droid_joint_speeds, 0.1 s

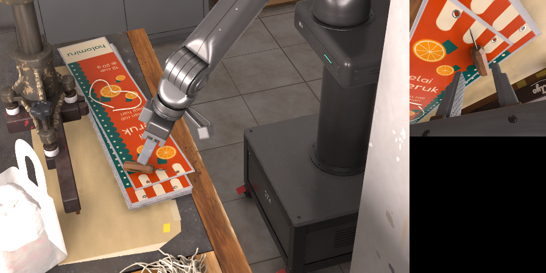R joints -56 53 -28 79 0 39 69, 673 391 73, 40 -16 -90, 47 88 5, 40. Camera 827 1472 996, -19 -75 -63, -96 28 -4

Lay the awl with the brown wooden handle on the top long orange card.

[0.01, 0.00, 0.01, 0.00, 0.00, -0.01, -0.02, 0.60]
